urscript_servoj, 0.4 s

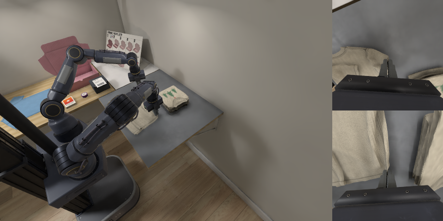R joints 5 50 29 82 -48 64 -49, 555 -112 833, 7 0 -100, 100 0 7, 3. L joints 5 51 28 67 -45 74 -85, 601 149 876, 5 2 -100, 90 -43 4, 3. Torso joints 429. Base. Camera 225 -729 1582, 38 57 -73, 79 -61 -7
servoj([0.0856, 0.8666, 0.5076, 1.4284, -0.8407, 1.1174, -0.8526]) # right
rq_move(249) # right
servoj([0.0786, 0.8881, 0.4883, 1.1667, -0.7776, 1.2939, -1.4894]) # left
rq_move(249) # left
set_torso([0.429])
set_base([0.000, 0.000, 0.0000])

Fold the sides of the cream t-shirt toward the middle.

servoj([0.0921, 0.7829, 0.5019, 1.5613, -0.8826, 1.0140, -0.7793]) # right
rq_move(244) # right
servoj([0.0637, 0.7073, 0.4564, 1.3986, -0.7659, 1.2024, -1.2006]) # left
rq_move(255) # left
